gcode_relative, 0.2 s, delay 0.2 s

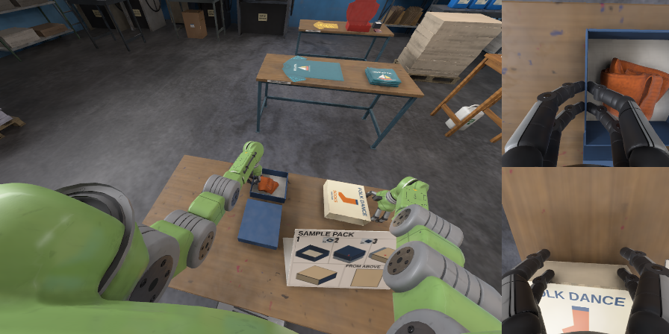R 628 -462 55, 14 1 -99, -99 -8 -14, 105, tips 19 -60 147, 18 60 147, -18 60 147, -18 -60 147. L 618 167 44, 0 0 -100, 7 -100 0, 0, tips 18 7 146, 18 -6 147, -18 -6 147, -18 7 146. Base. Camera 108 20 857, 58 18 -79, 30 -96 0

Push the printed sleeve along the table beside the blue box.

T1 G91 G1 X0.1 Y-0.5 Z-0.3 A0.0 B0.0 C0.0 S104.5
T2 G91 G1 X0.0 Y-0.3 Z0.1
M100 (base) 0.0 3.9 0.0
